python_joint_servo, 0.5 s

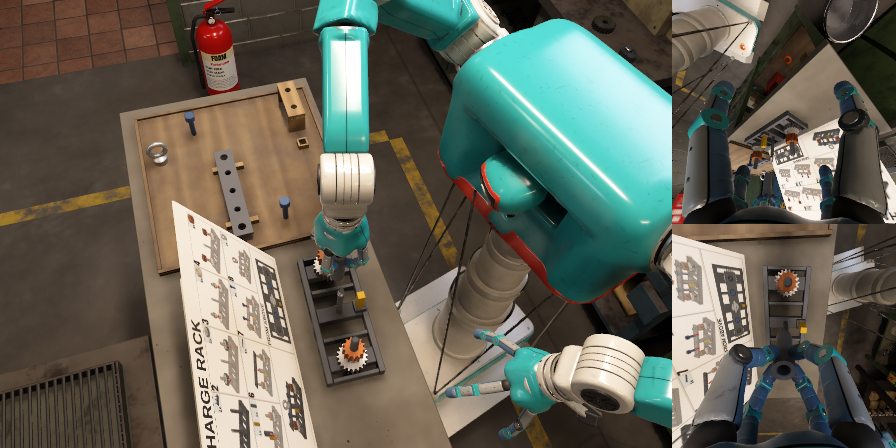R joints 129 33 -116 91 -44 63 122, 443 -57 216, 0 -1 -100, -47 88 -1, 17, tips 0 -16 122, 16 0 122, 0 15 122, -15 0 122. L joints 123 88 -119 137 -74 44 134, 351 231 189, 18 -36 -92, 33 90 -28, 126, tips 0 73 123, 73 0 123, 0 -73 123, -73 0 123. Torso joints 453. Camera 699 290 1005, -31 -43 -85, -85 53 3
right.servo_j([2.257, 0.579, -2.026, 1.586, -0.776, 1.108, 2.123])
right.gripper.move(0.017)
right.move_thumb(0.000, -0.016, 0.122)
right.move_index(0.016, 0.000, 0.122)
right.move_middle(0.000, 0.015, 0.122)
right.move_ring(-0.015, 0.000, 0.122)
left.servo_j([2.140, 1.539, -2.082, 2.400, -1.297, 0.775, 2.336])
left.gripper.move(0.126)
left.move_thumb(0.000, 0.073, 0.123)
left.move_index(0.073, 0.000, 0.123)
left.move_middle(0.000, -0.073, 0.123)
left.move_ring(-0.073, 0.000, 0.123)
torso.move(0.453)

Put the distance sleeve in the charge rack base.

right.servo_j([2.234, 0.523, -2.034, 1.576, -0.789, 1.056, 2.171])
right.gripper.move(0.003)
right.move_thumb(0.000, 0.002, 0.112)
right.move_index(-0.006, 0.001, 0.109)
right.move_middle(0.000, -0.010, 0.107)
right.move_ring(0.007, 0.001, 0.109)
